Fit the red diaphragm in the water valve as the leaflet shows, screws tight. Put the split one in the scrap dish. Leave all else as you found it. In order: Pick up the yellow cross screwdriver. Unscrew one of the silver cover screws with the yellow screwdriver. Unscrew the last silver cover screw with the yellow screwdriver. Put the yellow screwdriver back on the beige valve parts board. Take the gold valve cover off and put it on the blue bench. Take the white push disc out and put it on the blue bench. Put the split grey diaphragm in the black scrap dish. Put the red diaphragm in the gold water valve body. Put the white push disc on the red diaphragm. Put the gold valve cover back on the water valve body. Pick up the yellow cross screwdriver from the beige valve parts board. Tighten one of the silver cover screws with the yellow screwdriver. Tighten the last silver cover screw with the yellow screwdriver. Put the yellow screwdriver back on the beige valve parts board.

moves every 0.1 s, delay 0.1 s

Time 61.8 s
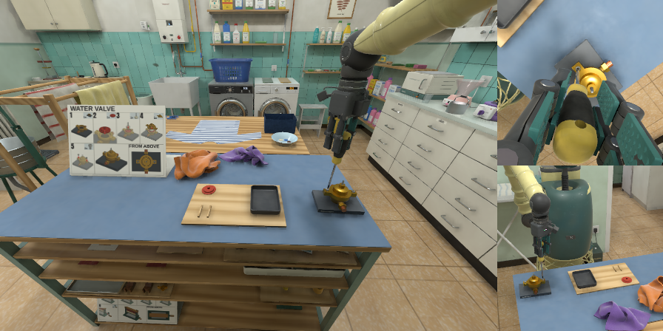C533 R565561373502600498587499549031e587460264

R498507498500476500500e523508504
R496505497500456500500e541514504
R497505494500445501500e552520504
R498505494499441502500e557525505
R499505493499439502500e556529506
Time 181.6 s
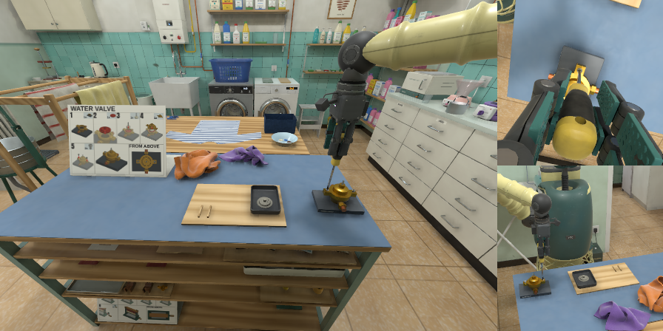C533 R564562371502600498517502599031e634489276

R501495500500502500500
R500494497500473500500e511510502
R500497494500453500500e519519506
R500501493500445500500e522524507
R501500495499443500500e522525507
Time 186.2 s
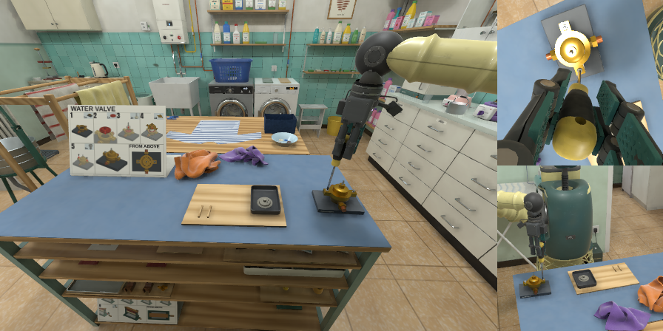C533 R569562367499600503429502430031e656519283

R494505498499553499500e490481496
R493505499499553499500e488480497
R493505500499553499500e487480498
R495505501499554500500e486480498
R494505502499555500500e485480497
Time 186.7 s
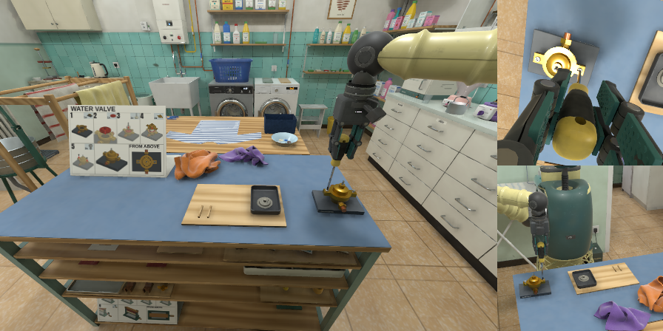C533 R566562367502600503402502520031e650509280

R495505503499555500500e483479498
R495505504499555500500e482478498
R496505505499556500500e481477497
R497505506499558500500e479477496
R500504506499558501500e479478495
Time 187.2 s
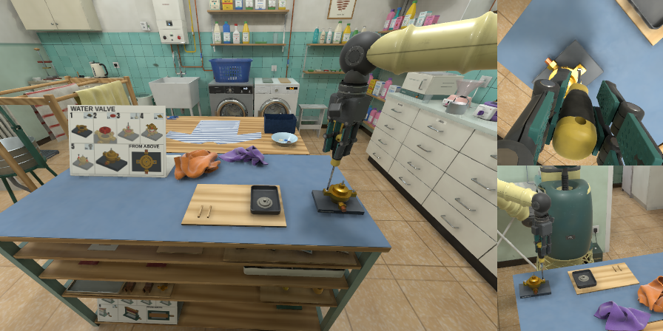C533 R564562369503600500466501594031e641497278

R502504506499557501500e479478494
R501502505499544500500e483482496
R500498502499517499500
R499495500499487499500
R500495495500462500500e514515505
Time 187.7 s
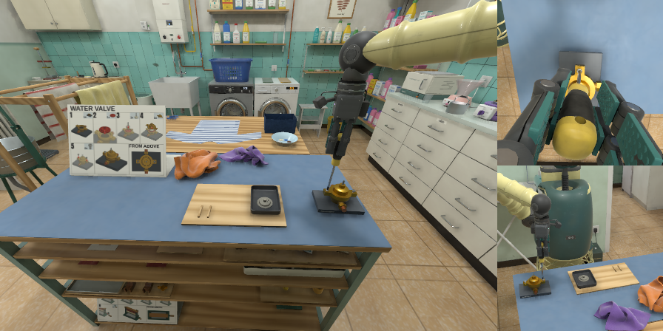C533 R564562371501600497530502595031e633488275

R499498494500447500500e522523507
R500500493500442500500e522525507
R501500493500443500500e520524506
R502500493500444500500e520524505
R504500495500445500500e518523505
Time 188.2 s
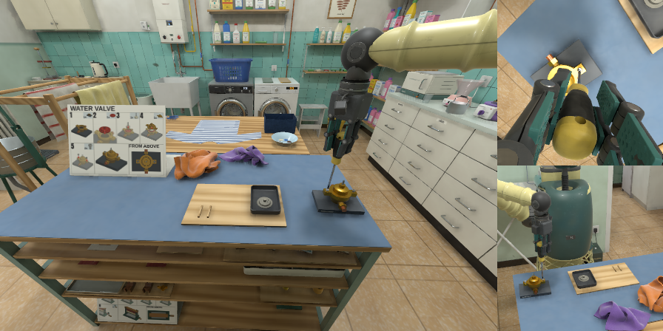C533 R564561368503600500438502578031e642498278

R505500497500446500500e516522505
R505500499499447500500e515522504
R506500498500447500500e513521504
R506500500500447500500e513520504
R507499501500447500500e511519505
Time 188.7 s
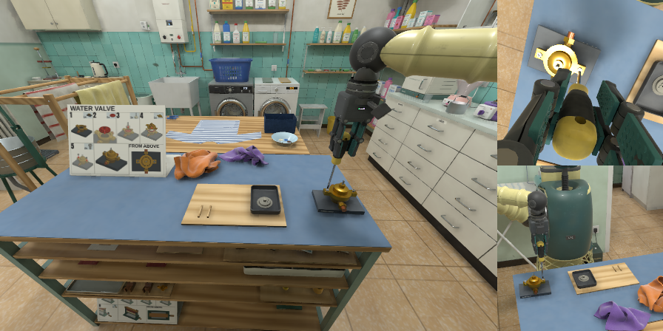C533 R567561366501600502401502490031e651510280

R504500502500447499500e509519506
R504500504500447500500e508518506
R504500504500447500500e507517507
R503500505500448500500e506516507
R502500506500449500500e504515508
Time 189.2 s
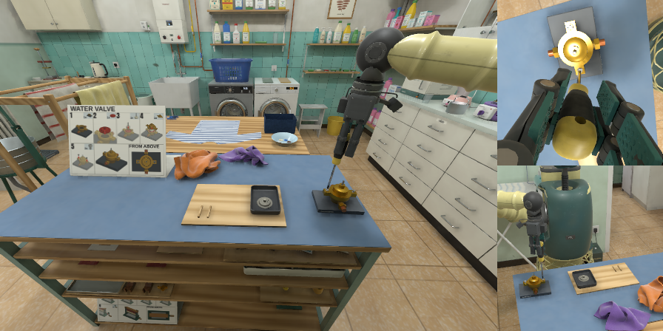C533 R570561368499600503453502412031e656520283

R501499507500449500500e502514510
R500500505501449500500e501512510
R498500504501448500500e500511510
R496499506500447500500e498511512
R496499506500447500500e497511513
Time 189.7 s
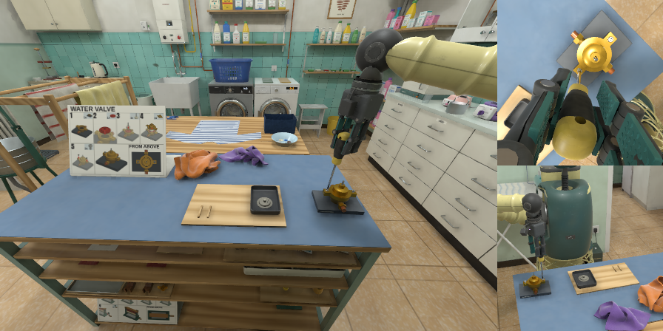C533 R570561371497600501546502411031e657527288

R495500505500447500500e497510513
R494500504500447500500e497509512
R495503502500461500500e498508509
R497509500500482500500
R501508498500510500500
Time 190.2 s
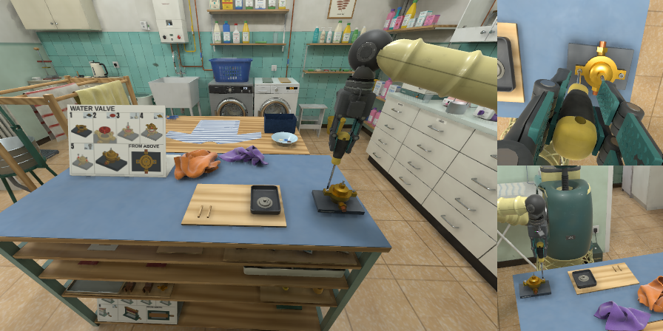C533 R568562373497600498597502475031e655533295

R503505499500535500500e504497492
R504505497500549500500e504494489
R503505496500553500500e504493488
R503504495500554500500e504491487
R501505495500554500500e503491488
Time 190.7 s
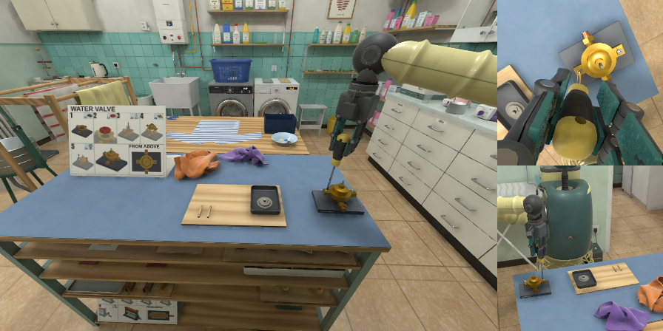C533 R570562372497600501558502418031e657530291

R500505494500554500500e502490488
R499505494500554500500e501490489
R499505495500553501500e500489490
R498505495500553501500e498488491
R496505495500554500500e496486492
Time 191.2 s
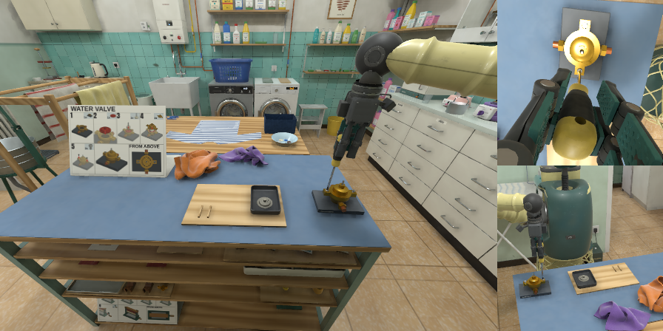C533 R570563369499600503465502406031e657524285

R496505495500554500500e495485493
R495505498499553500500e494484494
R494505499499553500500e491483496
R494505499499554500500e489482497
R494505499500554500500e489481496
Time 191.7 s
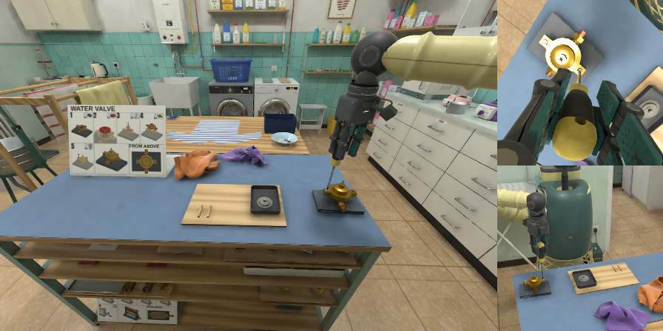C533 R567562367502600503403502476031e653515282

R494505502499555500500e488480497
R495505503499556501500e485479498
R495505503499550500500e487482498
R497505502500536500500
R501500500500494500500
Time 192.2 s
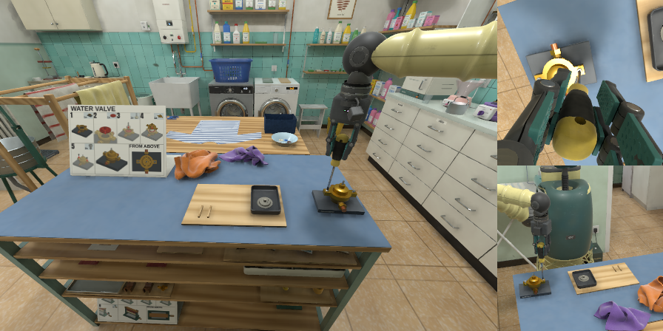C533 R565562367503600501421502561031e647505280

hold
hold
hold
hold
R499498500
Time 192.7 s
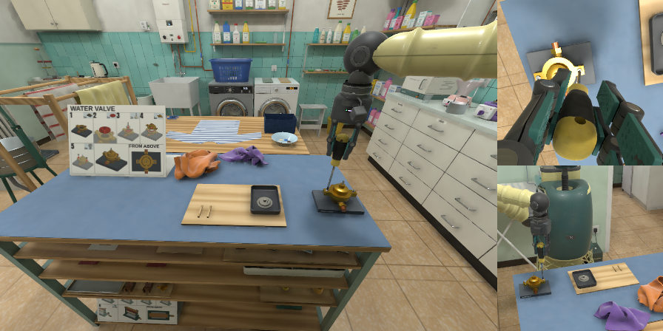C533 R565562367503600501415502552031e647505280

R499496500500500499500
R500489500500496499500e499499501
R500482500500490499500e501501501
R503480501499476500500e503505502
R503480501498461500500e505510504
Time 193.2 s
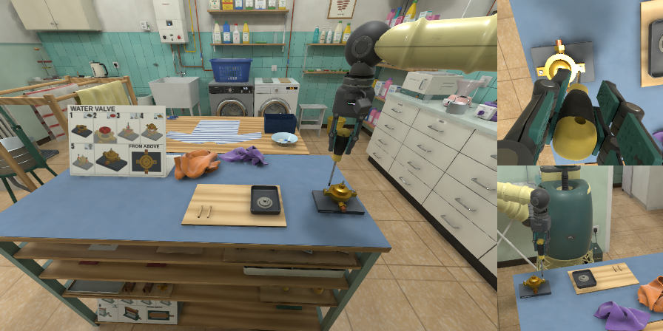C533 R565557367504600501409503542031e646504280

R505481500498453500500e507513505
R508482501498450500500e509513504
R513487501498449501500e511516503
R516492502498450501500e512518502
R520496501499450501500e513521501
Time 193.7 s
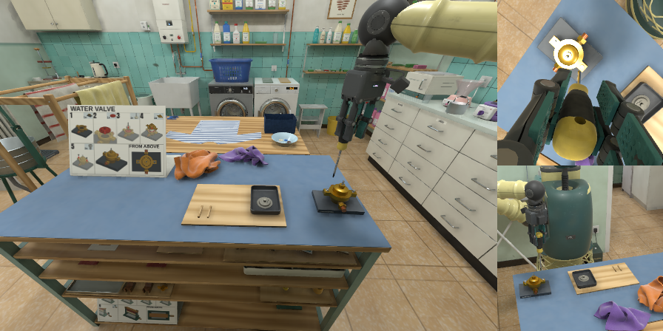C533 R570548368502600500410501456031e650511282

R519498501499449500500e514521500
R520499500500450500500e513520500
R518499502499451500500e512518500
R519499502499452501500e510518500
R518500502499452501500e510517499
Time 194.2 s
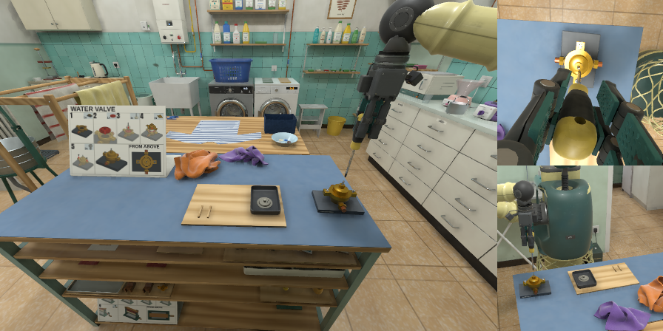C533 R581547368500600500481500402031e657522282

R517501500500451501500e509517499
R516502501500450501500e509517499
R511508501500449501500e507516501
R506513502500449501500e507516502
R502515501501454501500e504506498
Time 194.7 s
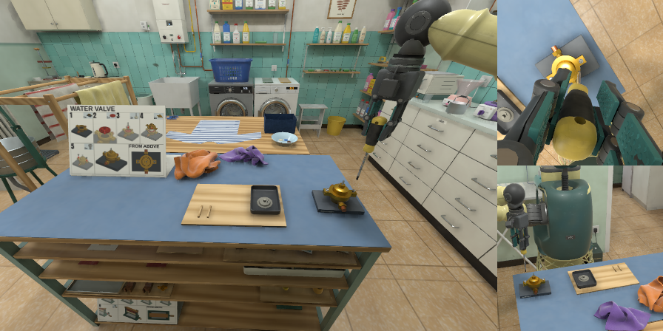C533 R589550369499600499567500426031e662531282

R499515502500460501500e501493492
R498511501500470501500e500492493
R497508499501479500500
R498505499501489500500
R499502500500496500500
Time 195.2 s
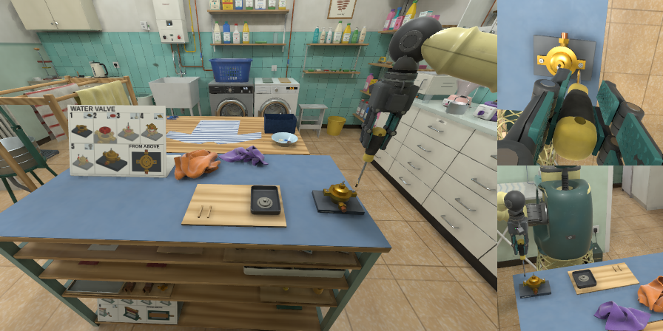C533 R589557369499600499597501475031e663531280

hold
hold
R500506503
R501512505500501500500
R501515505
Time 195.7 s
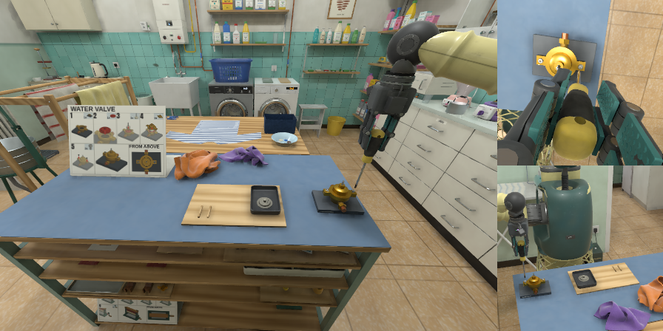C533 R589559370498600499597501476031e663532281

R502512502500503501500
R504506499500521501500
R504506497500542500500e504499490
R504506496500551500500e504498489
R503506495500553500500e503497489
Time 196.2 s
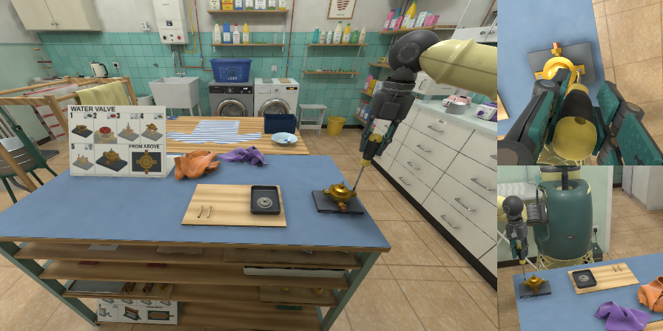C533 R591561370497600500580502440031e664532279

R502506496499553500500e502495490
R501506495499553500500e501494491
R499506494500553500500e501493491
R499506494500553500500e500492491
R497506494500553500500e499491493
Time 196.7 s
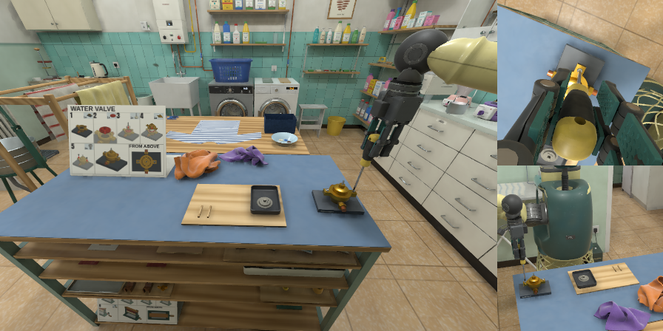C533 R591562367499600503495503400031e665529274

R496506496499553500500e497489494
R497506497499553501500e496489495
R496506498499553501500e496489496
R495506497500553501500e495488497
R493506498500553500500e493486498
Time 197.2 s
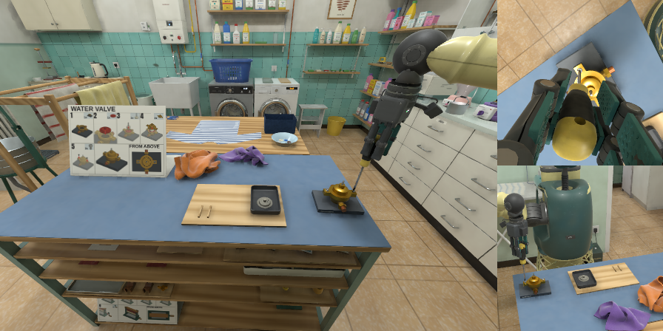C533 R590562365501600503414502449031e663522270

R493506500499553500500e491485499
R494506501499553501500e490484500
R494506502499553501500e490484500
R495505504499553501500e489483501
R495505505499553501500e487482501
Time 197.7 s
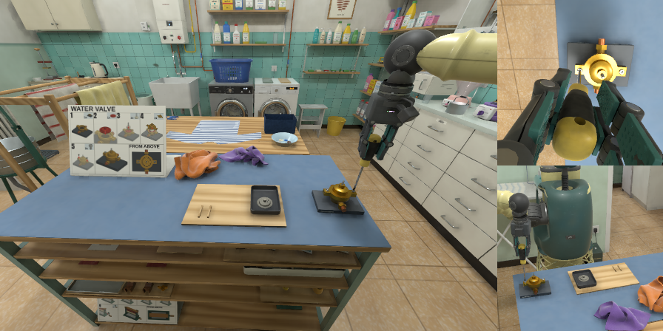C533 R586562365503600502409502542031e658513269

R495505505500555501500e486481501
R495505506500556500500e486481500
R497505506500557501500e484480500
R499505507500557501500e485481497
R501505507500557501500e485481497
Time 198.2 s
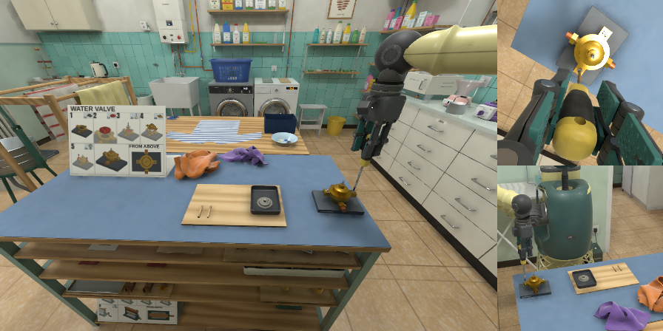C533 R585562368503600498489502599031e650502269

R502502505500542501500e489486497
R500497501500514500500e496495497
R499494498500484500500
R498495495500459500500e513515502
R498498493500447500500e518521503
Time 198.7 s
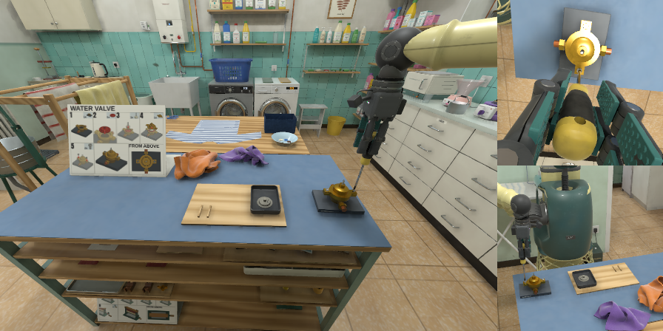C533 R585560369502600498515502599031e646497268

R501500492500444500500e518522503
R502500494499444500500e516521502
R503500495499445500500e515521502
R504500495500445500500e514521501
R505500495500446500500e514521501
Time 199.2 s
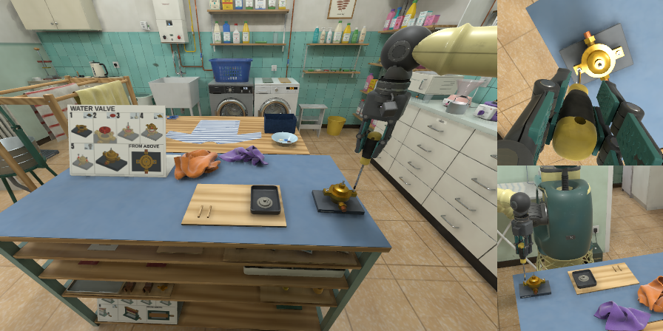C533 R586560366503600500423502564031e655508269

R505500497500447500500e512519502
R505500500499447500500e510517502
R506500501499447500500e509517503
R506499501500448500500e509517502
R505500500501449500500e508516502
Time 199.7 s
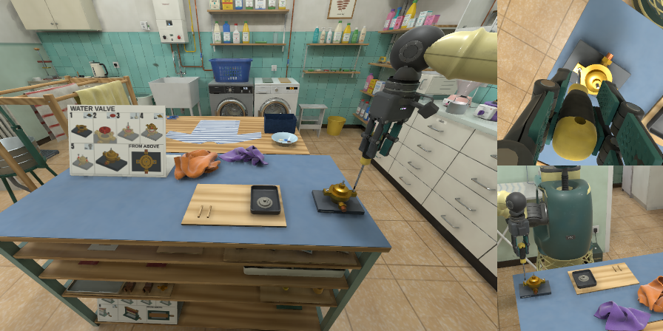C533 R589560365501600502405502470031e661518270

R504500503500450500500e506514504
R504500504500450500500e504512506
R503500505500449500500e504512506
R502500504501449500500e502511507
R501500506500449500500e501510508
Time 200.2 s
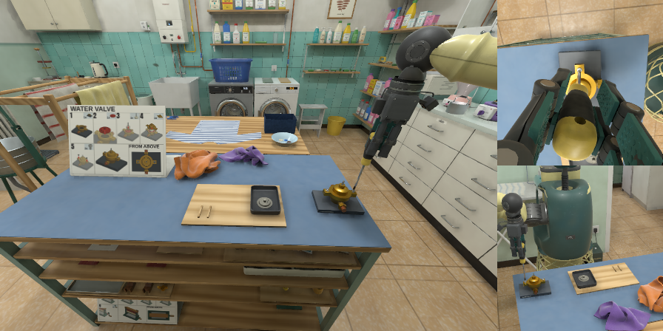C533 R591560367498600502468502405031e664526272

R498500506500450499500e500509510
R498500506500450500500e500508510
R497500506500449500500e499507510
R496499506500447500500e498507511
R496499505500447500500e498507511
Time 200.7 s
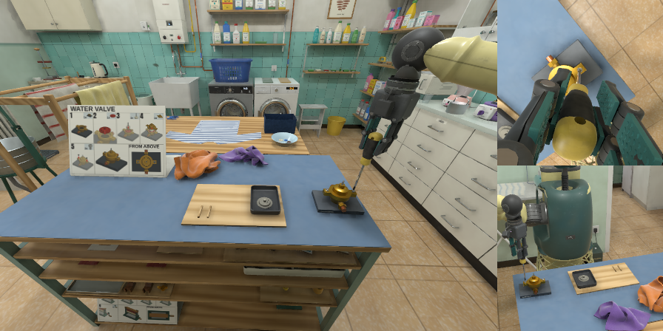C533 R591560370497600500558502419031e664531277

R495499504500447500500e498507511
R495500502500455500500
R497500501500476500500
R498499500500493500500
hold
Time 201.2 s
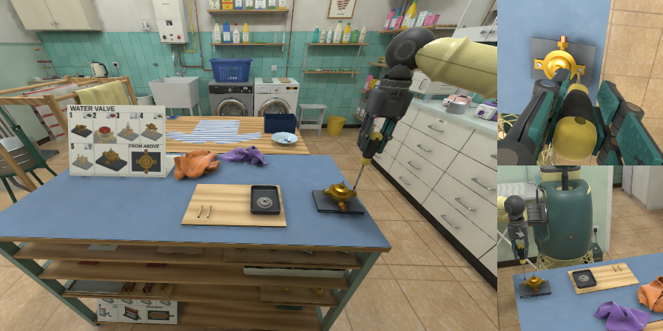C533 R589560371498600498597502476031e663533282

R499500500500500500500
R500502500
R500507499
R501509499500509500500
R503507498500529500500
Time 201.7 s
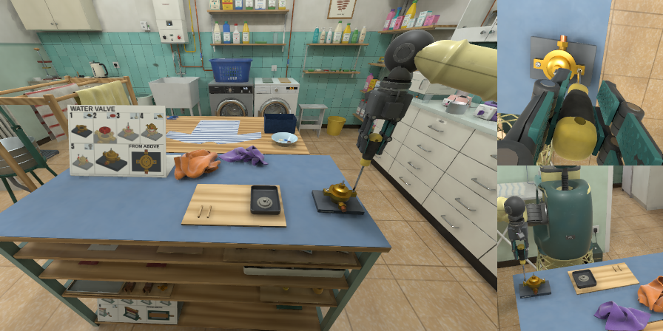C533 R589562371498600498597502475031e663534282

R504506497500545500500e505500490
R504506496500552500500e505500489
R503506495500553500500e503497490
R502505494500553500500e503495489
R501505494500553500500e502494489
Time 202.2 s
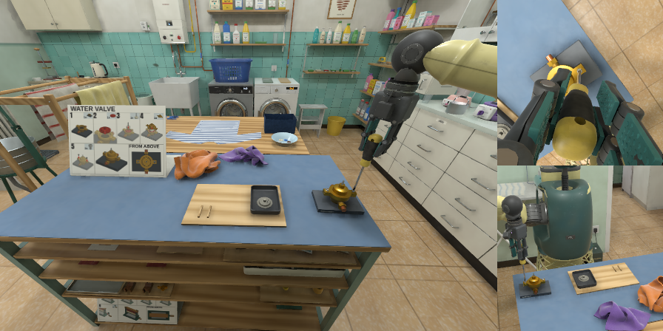C533 R591562369498600502546502411031e665532277

R501505495499553501500e500492491
R500505495499553501500e499492492
R498504496499553500500e499491493
R497504494500552500500e497490495
R494505495500551499500e496489496
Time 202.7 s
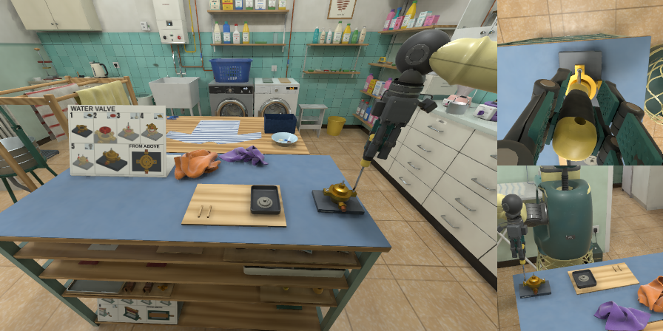C533 R591562366499600503453502412031e665527272

R495505497499551500500e495488497
R494505498499551500500e493486498
R493505499499552500500e493485499
R493505500499552500500e492485500
R494505502499553501500e491484500
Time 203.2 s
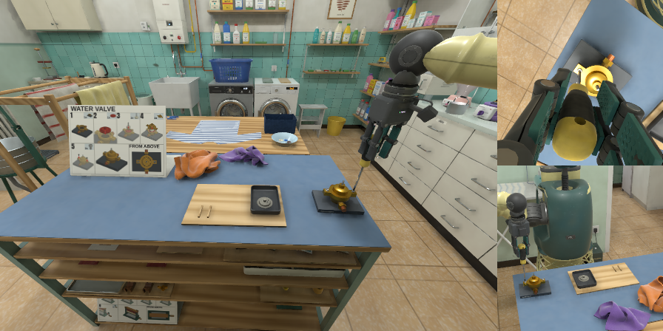C533 R588562365502600503401503487031e662520270

R495505501500553501500e490484499
R494505503500553500500e489484500
R494505505499554500500e487482501
R496505506499555501500e486481501
R497505506500555501500e487481500
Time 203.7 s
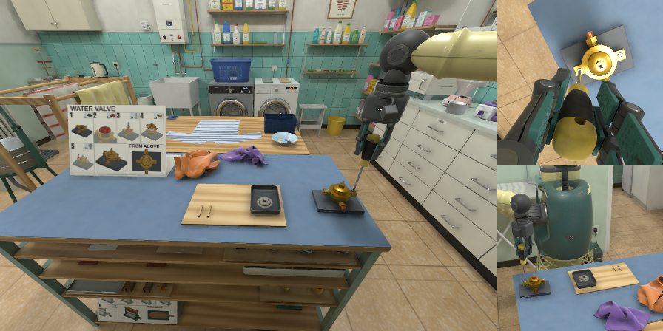C533 R585562366504600500434503575031e656510270

R498505506500555500500e487482499
R499505506500556500500e486481498
R501505506500557500500e485481497
R501502504500541500500e489486497
R500497500500513500500
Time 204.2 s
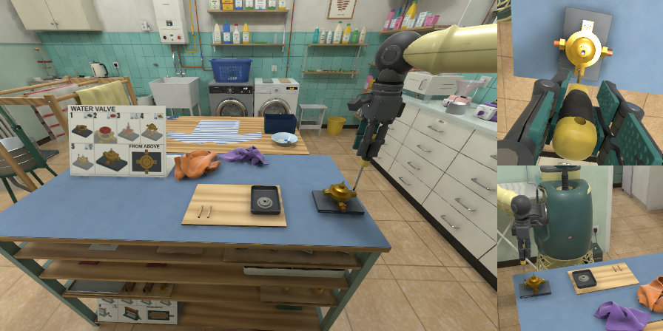C533 R585562369502600498528502596031e648500269

R499495499499484500500
R498495496499460500500e511513503
R498498494500447500500e516520504
R501499492500444500500e517522502
R502499492500445500500e515521501
